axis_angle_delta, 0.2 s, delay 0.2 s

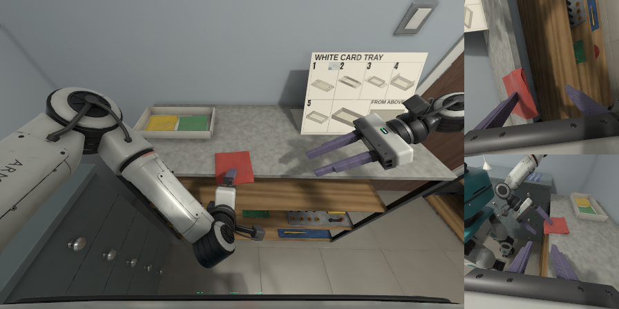R 416 -227 1010, 1 79 -61, 100 -1 -1, 50. L 417 0 857, 77 -13 -63, -63 6 -78, 125. Base. Head 0 49. Camera 148 0 1348, 66 0 -75, 0 -100 0

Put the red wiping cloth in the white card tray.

right position: 0.0 0.0 0.0; rotation: -1.00 0.02 0.07 0.2
left position: 0.1 0.0 0.3; rotation: 0.01 0.84 0.55 0.4; gripper: 12.5
